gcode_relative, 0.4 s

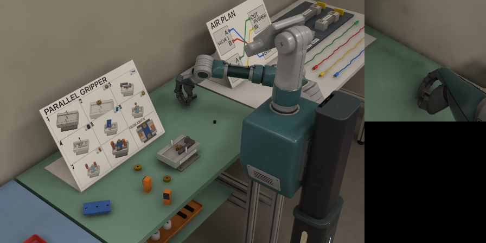R 635 -297 28, 0 1 -100, 96 -27 0, 30, tips 15 23 125, 24 67 126, 7 68 125, -10 42 56, -22 41 51. Base. Camera -443 1046 1162, 51 -63 -59, -78 -63 0

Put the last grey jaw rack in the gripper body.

G91 G1 X-31.8 Y56.0 Z30.5 A-0.5 B0.1 C2.5 S15.4
